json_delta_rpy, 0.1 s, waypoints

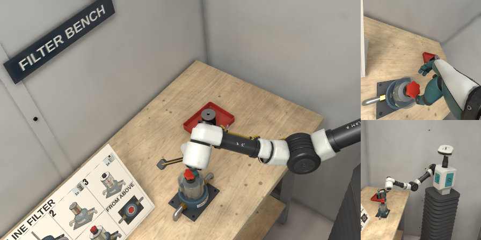R 633 -154 160, -1 0 -100, 31 -95 0, 62, tips 4 7 123, 24 84 125, 6 84 125, -10 40 66, -21 39 60. Base. Camera 455 576 1254, 16 -64 -75, -99 -11 -12

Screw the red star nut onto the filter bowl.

{"arm": {"position": {"x": 7.1, "y": 5.1, "z": 0.5}, "rotation": {"roll": 0.1, "pitch": -0.2, "yaw": 0.2}, "grip": 0.69, "thumb": {"thumb_x": 9.2, "thumb_y": -4.9, "thumb_z": 1.3}, "index": {"index_x": 0.0, "index_y": -0.1, "index_z": 0.0}, "middle": {"middle_x": -0.1, "middle_y": 0.7, "middle_z": 0.8}, "ring": {"ring_x": -0.1, "ring_y": 0.9, "ring_z": -0.4}, "little": {"little_x": 0.2, "little_y": -0.1, "little_z": 0.0}}, "base": {"forward": 0.3, "left": -0.1, "turn_left": 0.0}}
